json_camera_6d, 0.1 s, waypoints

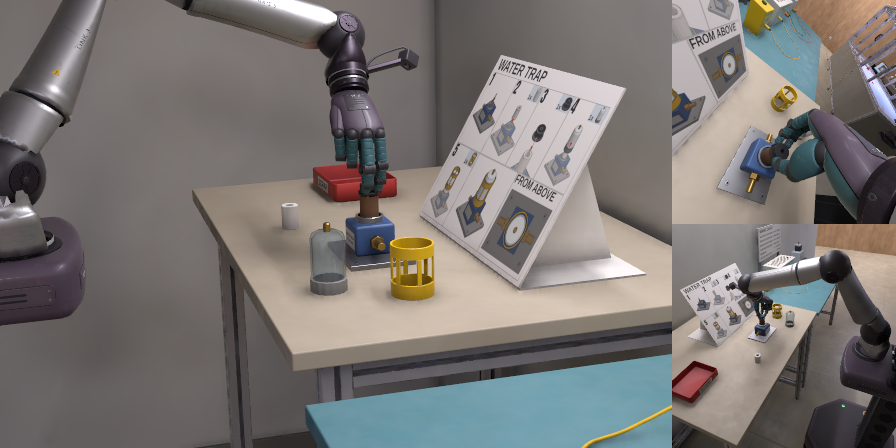R 50 -63 1671, 3 97 26, 19 25 -95, 20, tips 15 29 125, 24 63 125, 6 65 125, -10 43 56, -22 42 51. Base. Camera 494, -3 -96 -26
{"arm": {"position": [0.050, -0.063, 1.671], "rotation": [0.980, -0.078, 0.181, 0.195, 0.248, -0.949], "gripper": 0.020, "thumb": [0.015, 0.029, 0.125], "index": [0.024, 0.063, 0.125], "middle": [0.006, 0.065, 0.125], "ring": [-0.010, 0.043, 0.056], "little": [-0.022, 0.042, 0.051]}, "base": [0.000, 0.000, 0.000]}

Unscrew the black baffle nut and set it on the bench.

{"arm": {"position": [0.050, -0.065, 1.671], "rotation": [0.920, -0.132, 0.368, 0.390, 0.231, -0.891], "gripper": 0.005, "thumb": [0.018, 0.061, 0.112], "index": [0.021, 0.047, 0.120], "middle": [0.005, 0.049, 0.119], "ring": [-0.010, 0.043, 0.055], "little": [-0.021, 0.042, 0.051]}, "base": [0.000, 0.000, 0.000]}
